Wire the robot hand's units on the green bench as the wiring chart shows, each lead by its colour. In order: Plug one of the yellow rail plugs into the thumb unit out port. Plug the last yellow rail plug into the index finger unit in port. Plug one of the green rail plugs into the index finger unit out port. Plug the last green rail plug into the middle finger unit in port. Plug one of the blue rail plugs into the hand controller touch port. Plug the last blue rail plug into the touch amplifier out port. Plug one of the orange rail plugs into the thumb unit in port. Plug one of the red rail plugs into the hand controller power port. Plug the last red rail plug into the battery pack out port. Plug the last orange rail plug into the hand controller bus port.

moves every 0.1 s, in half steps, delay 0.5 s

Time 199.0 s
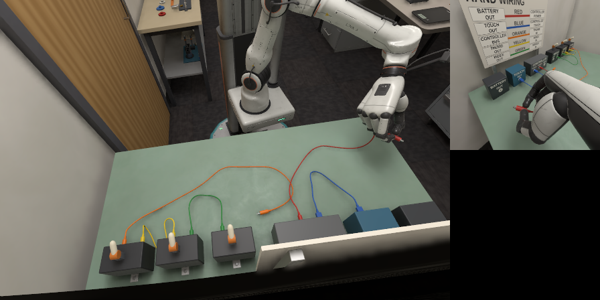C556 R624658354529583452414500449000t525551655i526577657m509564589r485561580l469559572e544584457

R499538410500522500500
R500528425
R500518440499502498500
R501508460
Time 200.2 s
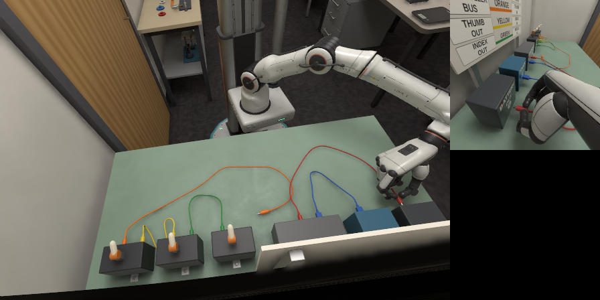C556 R623680316504586449400500492000t525551655i526577657m509564589r485561580l469559572e575616423

hold
R496496501
hold
hold
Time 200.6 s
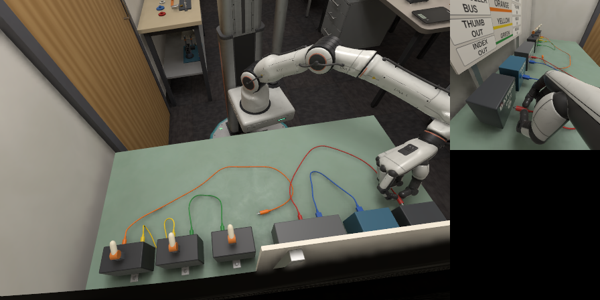C556 R623680316504586449400500492000t524551655i527578657m509563591r485560581l469559573e575616423

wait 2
R496496498
R495496494
R496496493
R498496494
R498496494
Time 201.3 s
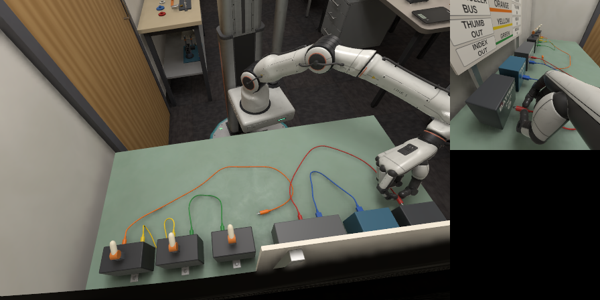C556 R623680316504586449400500492000t524551655i527578657m509563592r485560582l469558574e574615423

R498498494
R498500494
R499498496
R499496496
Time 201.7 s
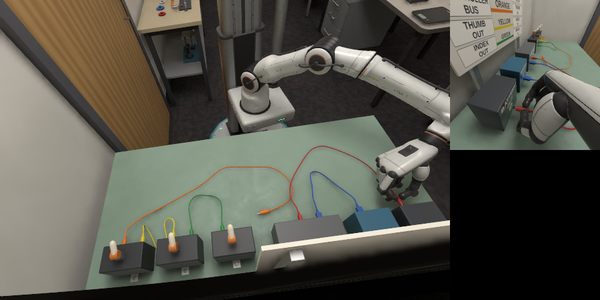C556 R623679314504586449400500492000t524551654i527578657m509563592r485560582l469558574e575616423

R499496496
Rt501504498
Rt501505498i500496498m500500499r500500499l500500499
Rt502506497i501495497m500501498r500501498l500501499
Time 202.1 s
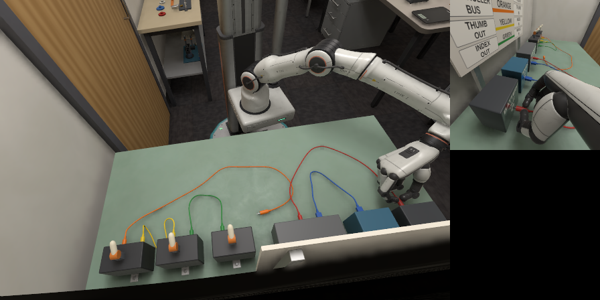C556 R622680313504586449400500492000t524551654i527578657m509563592r485560582l469558574e575617422

Ri501494497
R497498500t502508496i501492496
Rt503513494i502488493l501500500
Rt503517491i503484490
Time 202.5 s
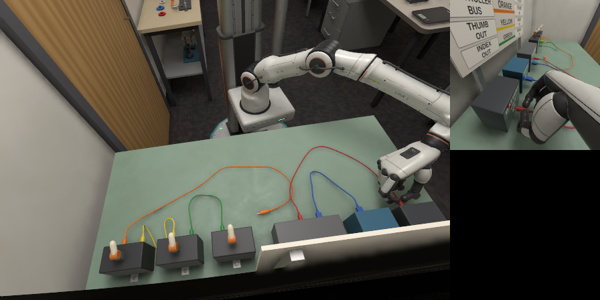C556 R623679312504586449400500492000t524551654i526578657m509563591r486560581l469559574e575618421

R499498498t504518491i504483490l501500499
Ri503482490m500500499r500500499
R499498498t504518491
R497498497
R499498496
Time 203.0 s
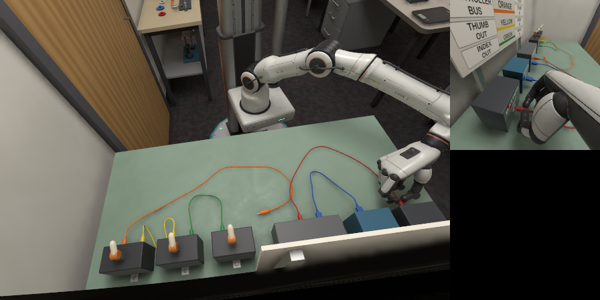C556 R623679312504586449400500492000t524551654i526578657m509564590r486561581l469559573e575618421

R501498494
R501496492
R501496492
R500498490
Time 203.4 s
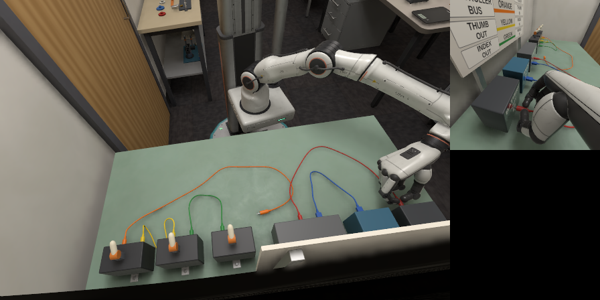C556 R623680312504586449400500492000t524552654i527578658m509564589r486561580l469559572e575618421

R501498489
R503496487
R503496487
R500496487
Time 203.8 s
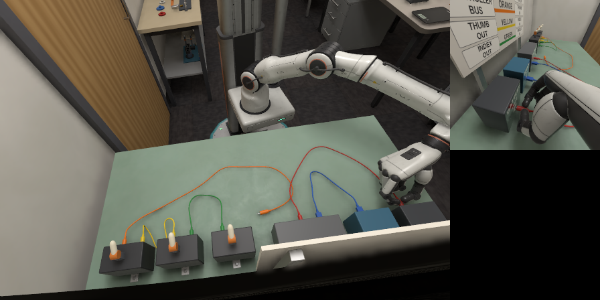C556 R623679312504586449400500492000t523552654i527578658m509564589r486561580l469559572e576620420

R500496487t506517492i503481488
R501496489
R501498489
hold
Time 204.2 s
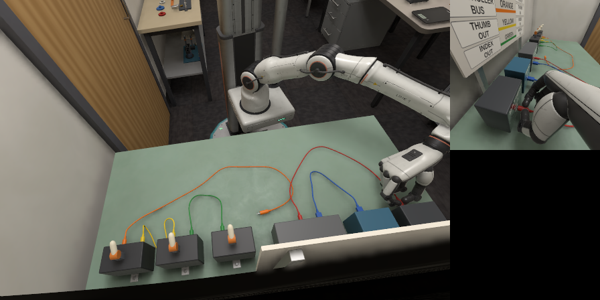C556 R623680310504586449400500493000t523553654i527579658m509564589r486561580l469559572e576621419

hold
R496496501
R494496505
R495498507
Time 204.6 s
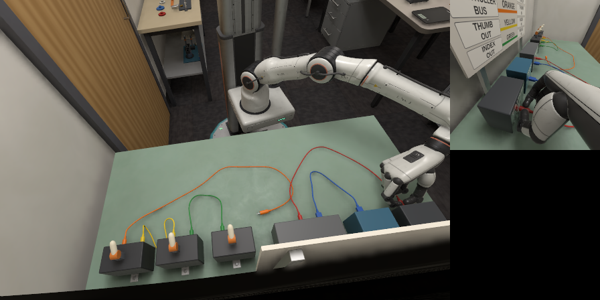C556 R624680309504586449400500492000t524552655i526578658m509564589r486561580l469559572e577623418

Rt503516492i503484490r500501499
Rt503518491
Rt502516491
Rt500517491i494484489
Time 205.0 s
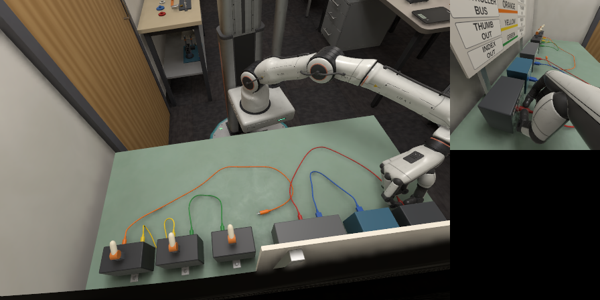C556 R623680309504586449400500492000t525552655i526578658m509564589r486561580l469559572e576622419

Rt501518490
R500496497
Ri498482488
Rt505516492
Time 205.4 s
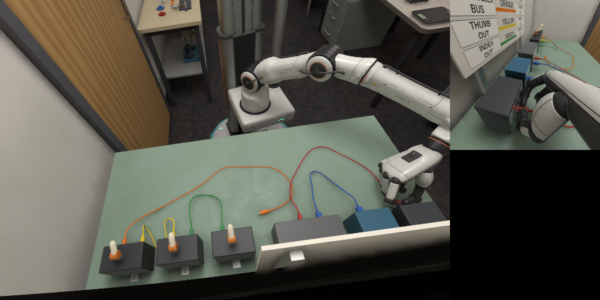C556 R623680310504586448400501494000t526552655i537576658m509564589r486561579l469559572e576621419

Rt503508496i500491495
Rt499500500i504500500
Ri504501500
Rt498498500i502502500
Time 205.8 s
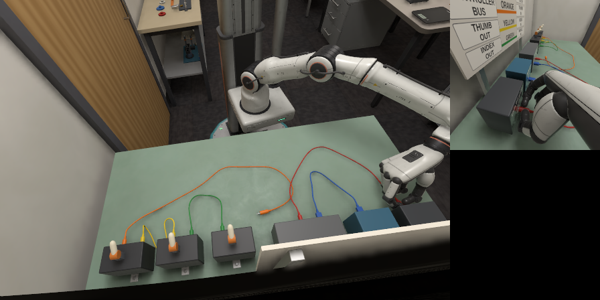C556 R623679309504586449400500492000t522552655i530578658m509564589r486561579l469559572e576621419

Rt499497500i501503500
Rt500496500i501504500m500500501r500500501l500500501
Rt501493499i498509499m500498507r500497504l501498505
Rt502496500i496507499m500499508r500496506l500498504
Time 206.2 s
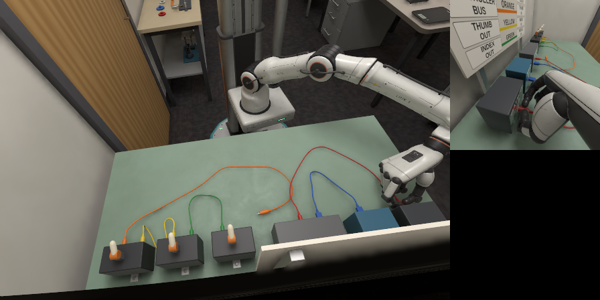C556 R623679310504586449400500492000t522552655i530578658m509564589r486561579l469559572e576621419

Rt502498500m500500508r500498508l501497508
Ri497501499m500500508r500499505l500499505
R496498514t501501500i498500499m500499507l500500504
R494498531m500499506r500500503l501500502
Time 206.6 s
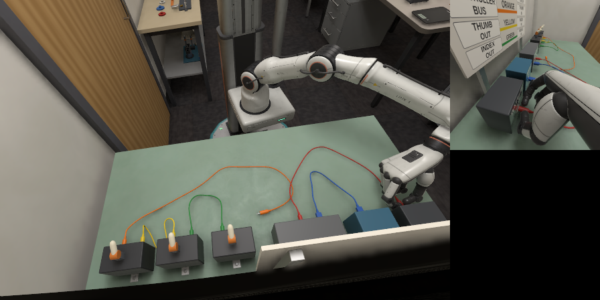C556 R623680310504586449400500492005t522547655i531583658m509563591r486560581l469559574e576621419

R494496534i499500500r500500503l501500502
Rr500500503l501500502
Rr500500503l500500502
R498500501
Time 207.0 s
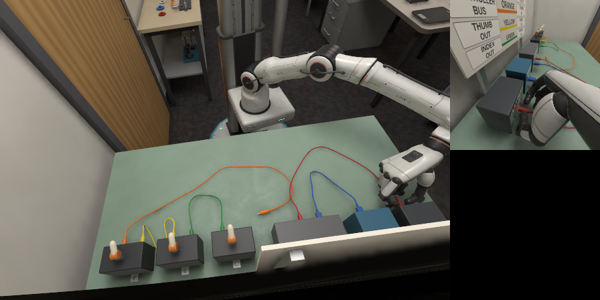C556 R623680310504586449400500492008t524545655i526588657m509562602r486558588l469556581e576620420

Rl500499501
R498500501
R500504500
R500506500t500505500i500495500
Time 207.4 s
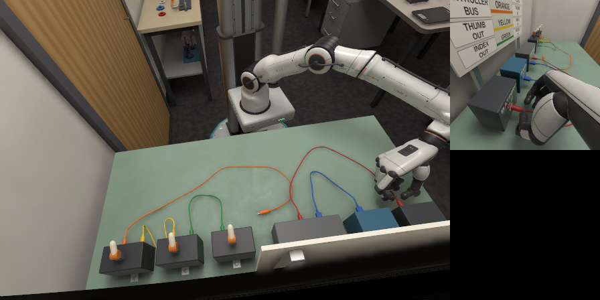C556 R622679315504586448400500492008t524546655i525588657m509562605r486558592l470556583e574616423

hold
R498498501i500495500
Rt500503500i500495500
Ri500495500
Rt500503500i501495500
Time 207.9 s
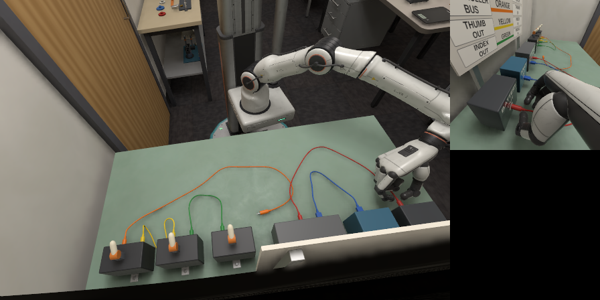C556 R623680314504586449400500492008t524546655i525588657m509562605r486558593l469555584e575617422

Rt500504500i501495500
Rt500504500i501495500
Rt500500499i500499499
R498498501t501506496i501493495m499500498r500500498l501500498
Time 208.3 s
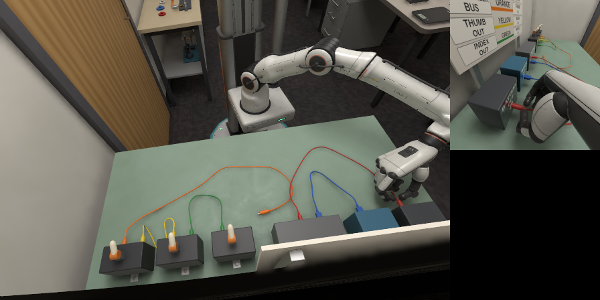C556 R623681314504586449400500492000t524551655i526582657m509562605r486558593l469555584e575617422

Rt502513492i502487491m500499495r500500496l501501496
Rt503518490i504483489
Rt503518491m500500495r500500496l501501496
Rm500500495r500500496l501501497
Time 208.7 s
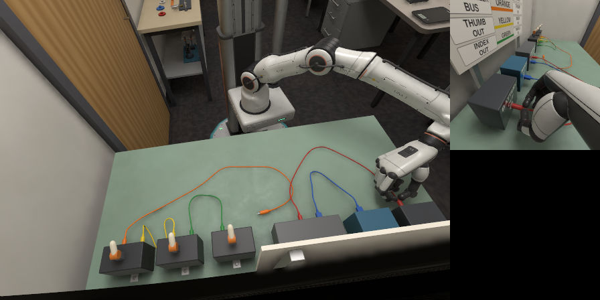C556 R623681314504586449400500492000t524554656i526578658m509562605r486558593l469555584e575616422

Rr499500496l501501497
Rm500500496r499501496l500501497
Rm500500496r500501496l500501497
hold
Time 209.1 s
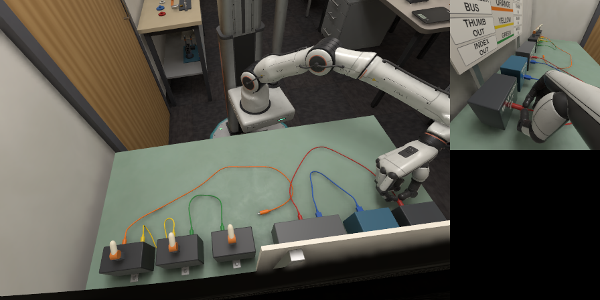C556 R623681314504586449400500492000t524553655i526578657m509561601r486557590l470556581e575617422

Rm500501496r500501496l500501497
hold
R496498501
Rm500502498r499502499l500501499
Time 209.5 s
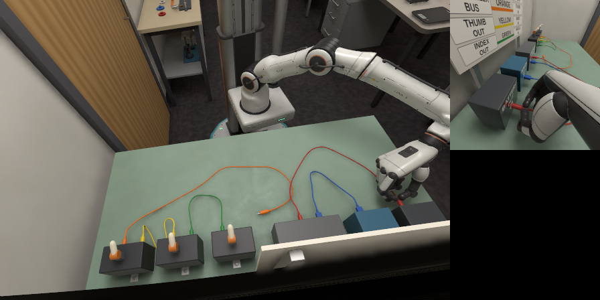C556 R623681314504586449400500492000t524554655i526578657m509561595r486558585l470558577e575617422

R496496498
hold
R497496497
R499498496
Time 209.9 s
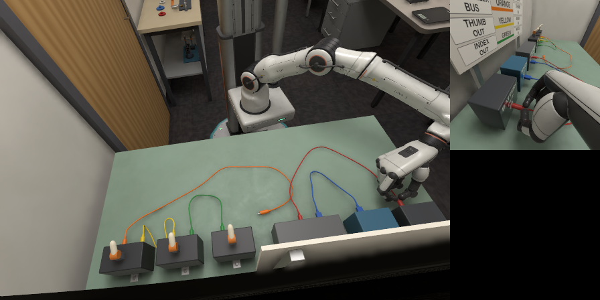C556 R623681314504586449400500492000t524554655i526578657m509562591r486559581l469559573e575617422

R498498494
R498496491
R498496491
R498494491
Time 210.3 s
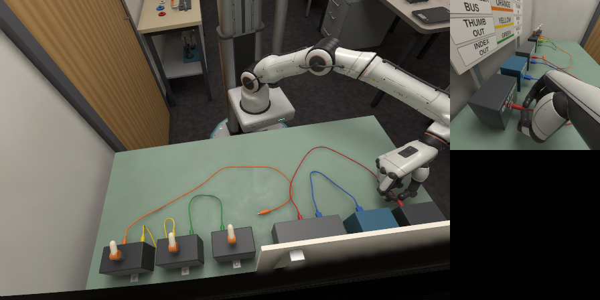C556 R623681314504586449400500492000t524554655i526578657m509564589r485560580l469560573e575617422

R501492492
R501492492
hold
hold
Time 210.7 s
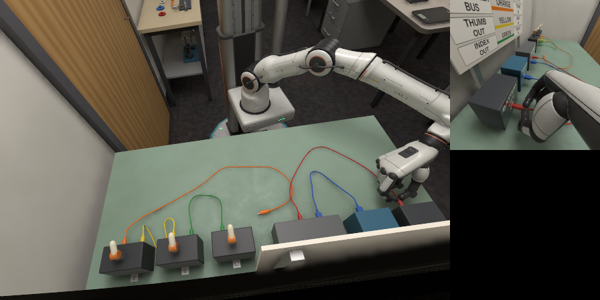C556 R623681314504586449400500492000t523555654i526577656m509564589r485560580l469560573e575618422

R496494498
R494494502
R495494504
hold
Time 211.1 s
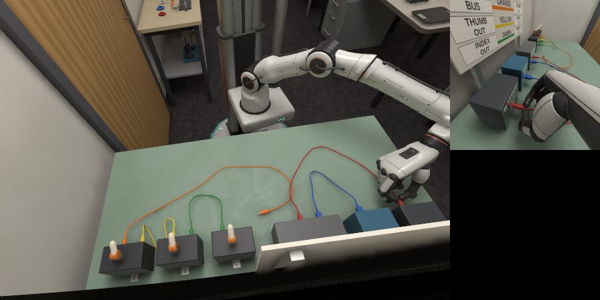C556 R623681313504586449400500492000t522555654i526577656m509564589r485560580l469560573e576618421

Rt504513493i503487493m500500499r500501499l500500499
Rt503509496i502491496r500502498
Rt503508496i502492496
Rt502510495i500490495r500500499
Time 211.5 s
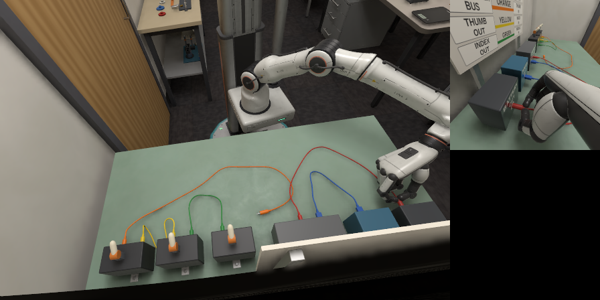C556 R623681314504586449400500492000t523555655i526577656m509564589r485560580l469560573e575617422

Rt502509495i501491495m500500502r500499501l501499501
Rt502503497i500498497m500499507r500497506l501498505
Rt502496499i499506499m499498512r500496512l501498507
Rt502494500i499509500m499499509r500498508l501497511
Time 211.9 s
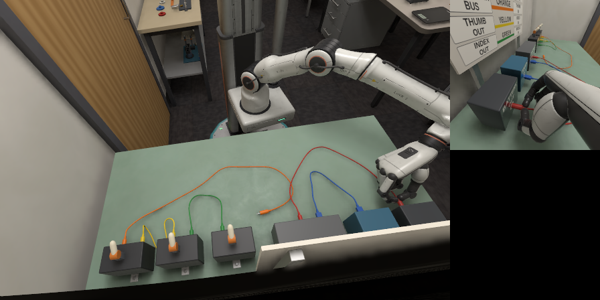C556 R623681314504586449400500492000t523554655i527577657m510564588r486562579l468560572e575617422

Rt502494500i499509501l501498508
Rt500496501i499504501m500500503r500500503
Rm500500503l501500502
Rm500500503r500500503
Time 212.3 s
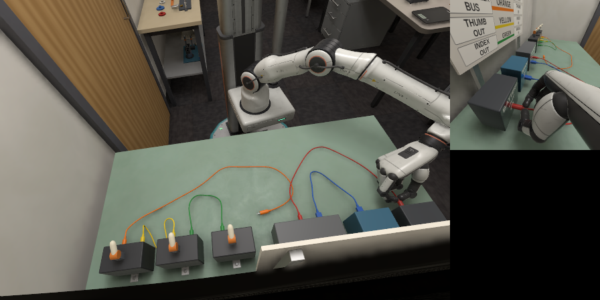C556 R623681314504586449400500492000t523553654i526578655m509562595r486558585l469558576e575617422

Ri500499500m500500503r500500503
Rm500500503
Rm500500503
hold
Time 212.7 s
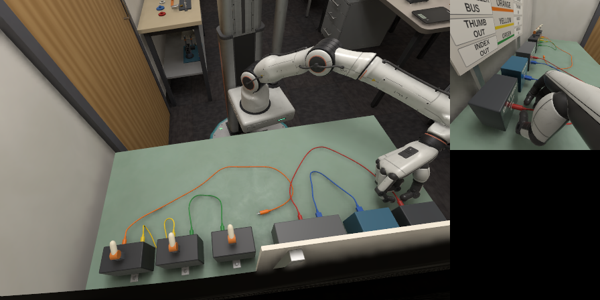C556 R623680314504586449400500492006t525547655i525586657m509562601r486557591l469556584e575617422

hold
R496474511499502498500t500495500i500505500
R491452520497506500500t500489499i499511499
R467442530492514499500t499485501i498515501
R441452533487522500500t495484511i496517512
R416468533480530501500t496485518i497517521
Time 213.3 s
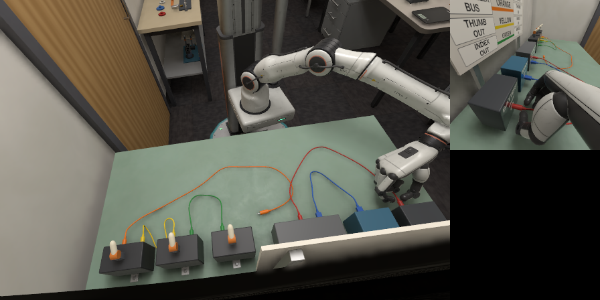C556 R623681314504586449400500492005t524547655i525586657m509562605r486557594l470556585e575617422

R404488528478536502500t501487518
R397502523481540505500t502493511i500505508
R397504520487542506500t501497505
R400504520493546504500t500500501
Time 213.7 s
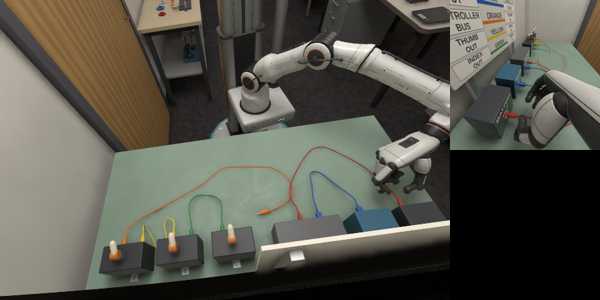C556 R616670319500582443400500501029t523532658i523602661m509562606r486557594l470556585e571609427

R399504519497548503500t500499500
R399504519500548503500t499499500
R399504519501548502500
R399504519501548502500t499500500
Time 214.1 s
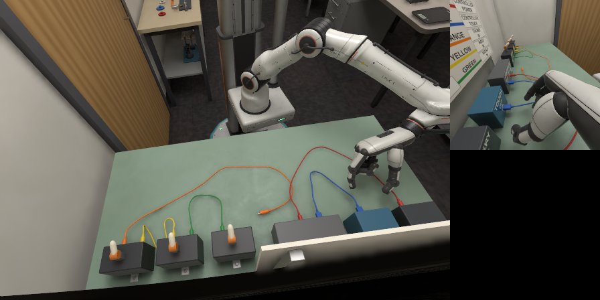C556 R595669324482573434404501528047t523519677i521614678m509562606r486557594l470556585e564603429

R396504518501548502500
R396504518508546494500
R395502517514544486500
R393500518514540483500
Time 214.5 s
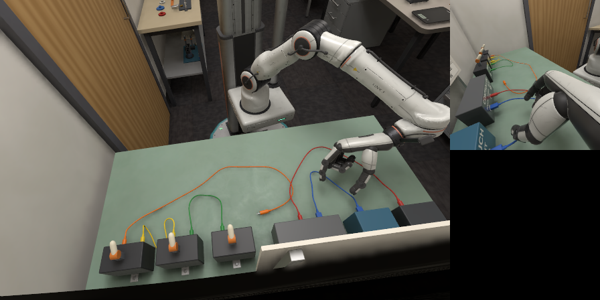C556 R572669328460572443418501558048t522519677i521614678m509562606r486557594l470556585e560603425

R396504518512534483500
R407508517508528488500
R421510514506520492500
R445516509503512497500
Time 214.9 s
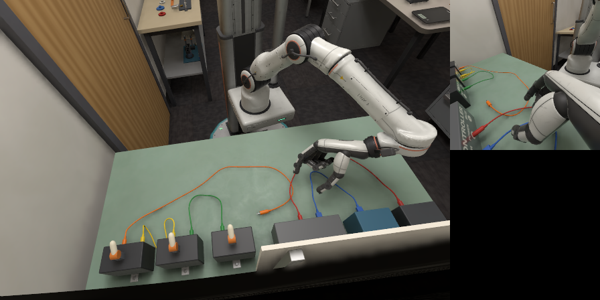C556 R550670333448577462441501581048t521519677i521614678m509562606r486557594l470556585e552603419

R468518505502504499500
R488514502
R496504501500500500500
hold
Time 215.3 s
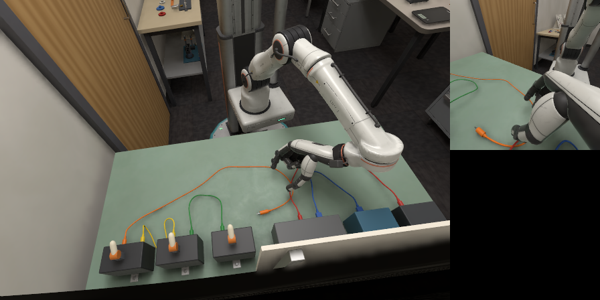C556 R531672337450584478459500591048t521519677i521614678m509562606r486557594l470556585e542600417

hold
R500512503
R500528503
R501534502498500501500
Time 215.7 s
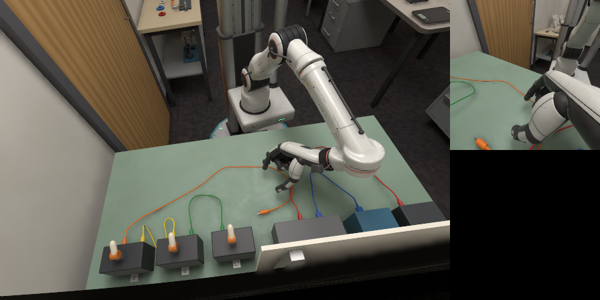C556 R526675337450584479461500592048t521519677i521614678m509562606r486557594l470556585e540600417

R501530504498502501500
R496518517
R487506529
R485498538
R483498542i500501500
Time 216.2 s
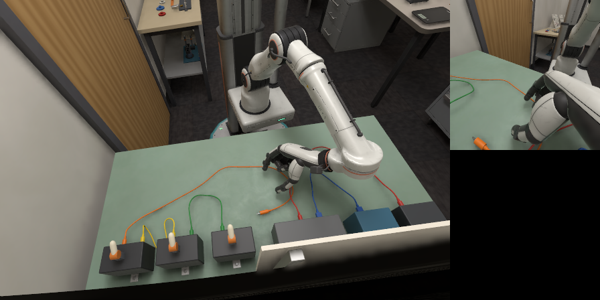C556 R527679337450584479461500592048t521519677i521614678m509562606r486557594l470556585e541601416

R484500544
R484500544
R486500543i500502500
R484500544
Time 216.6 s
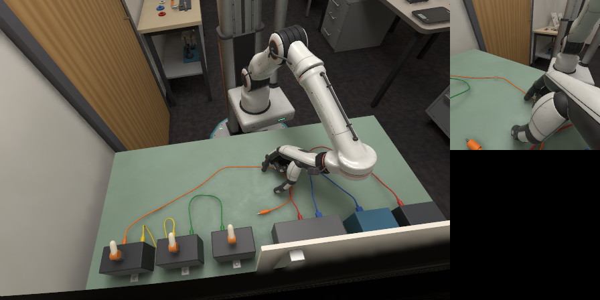C556 R525682341449583479462500592047t521519677i521613678m509562606r486557594l470556585e539598419

R484500544i500503500
R485500541
R485500538
R487496531t500502499i499498495
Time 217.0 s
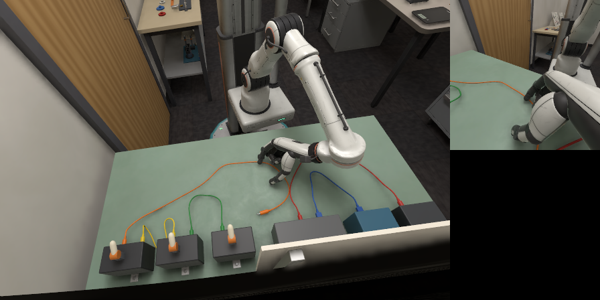C556 R522682350449584478461500592047t521519677i522613678m509562606r486557594l470556585e537592427

R492478512t500506493i500491485
R498460488500500500500t501511485i502487480
R504460461501498502500t501508483i502489485
R507472440500496503500t500502492i502490493
